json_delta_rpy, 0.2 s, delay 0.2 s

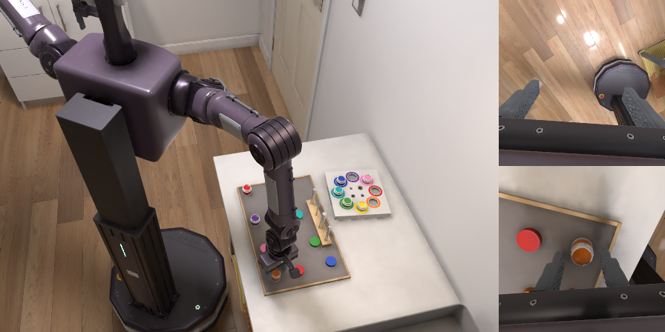R -79 -503 51, 0 0 -100, -81 59 0, 46. L 436 423 342, 0 0 -100, 0 -100 0, 110. Base. Camera -688 -643 1302, 59 23 -77, 38 -92 2

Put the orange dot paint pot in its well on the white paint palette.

{"right": {"position": {"x": -0.5, "y": 2.4, "z": -2.2}, "rotation": {"roll": 0.1, "pitch": 0.0, "yaw": 0.1}, "grip": 0.21}, "left": {"position": {"x": -1.1, "y": 0.8, "z": 0.1}}}
